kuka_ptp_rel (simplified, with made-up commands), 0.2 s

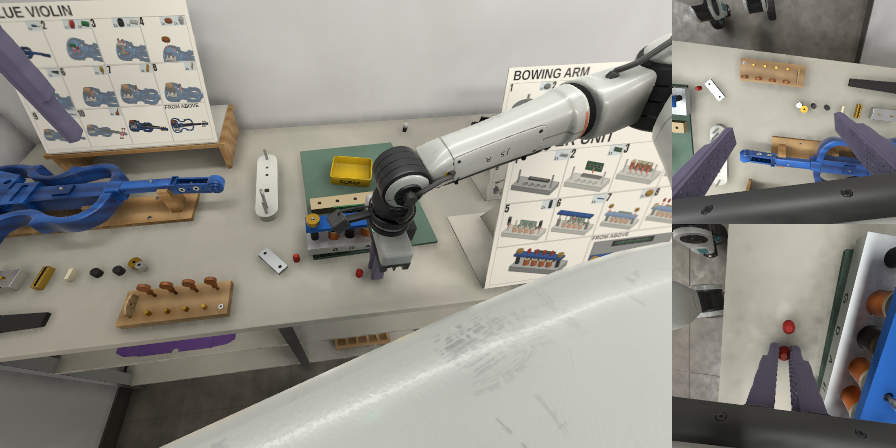R joints 96 50 -117 127 -101 70 2, 339 -198 19, 0 0 -100, 97 -25 0, 14. L joints 112 36 -80 80 -75 115 -131, 483 219 346, 0 0 -100, 0 100 0, 128. Torso joints 396. Base. Head -22 53. Camera 139 -28 507, 56 -22 -80, -37 -93 0

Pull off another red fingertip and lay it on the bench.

R: PTP_REL {A1 -0.64, A2 -0.40, A3 -0.37, A4 -0.73, A5 -0.45, A6 -0.50, A7 -0.09}
R: GRIP(30.0)
L: PTP_REL {A1 -0.23, A2 0.06, A3 -0.08, A4 0.13, A5 -0.12, A6 -0.22, A7 -0.01}
SET_torso({t1 2.0})
